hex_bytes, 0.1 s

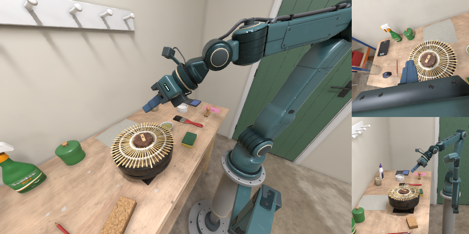R -82 170 300, -76 64 9, 34 27 90, 0. Camera 505, 0 56 83, 100 0 0

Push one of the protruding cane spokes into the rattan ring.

7D77568F7805795821FFF
